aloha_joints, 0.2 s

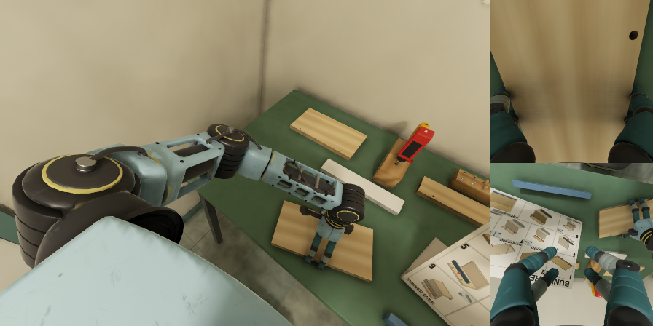R joints 64 79 -50 136 83 -90 -44, 407 -262 317, 34 5 -94, -15 99 0, 41, tips 19 -28 131, 19 28 131, -19 28 131, -19 -28 131. L joints 58 16 -92 79 62 -74 -97, 432 24 6, 0 0 -100, 96 27 0, 112, tips 18 84 120, 19 -86 118, -19 -85 120, -19 85 119. Torso joints 757. Base. Head 42 52. Camera 109 48 670, 46 41 -79, 66 -75 0
[1.020, 0.279, -1.613, 1.384, 1.075, -1.294, -1.685, 1.00, 0.018, 0.084, 0.120, 0.019, -0.086, 0.118, -0.019, -0.085, 0.120, -0.019, 0.085, 0.119, 1.119, 1.383, -0.870, 2.378, 1.445, -1.567, -0.769, 0.36, 0.019, -0.028, 0.131, 0.019, 0.028, 0.131, -0.019, 0.028, 0.131, -0.019, -0.028, 0.131, 0.757, 0.000, 0.000, 0.000, 0.725, 0.913]

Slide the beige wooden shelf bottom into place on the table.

[1.034, 0.263, -1.648, 1.388, 1.076, -1.275, -1.886, 1.00, 0.018, 0.082, 0.121, 0.019, -0.075, 0.125, -0.019, -0.083, 0.122, -0.019, 0.075, 0.125, 1.119, 1.382, -0.870, 2.376, 1.445, -1.567, -0.770, 0.37, 0.019, -0.028, 0.131, 0.019, 0.028, 0.131, -0.019, 0.028, 0.131, -0.019, -0.028, 0.131, 0.757, 0.000, 0.000, 0.000, 0.725, 0.913]
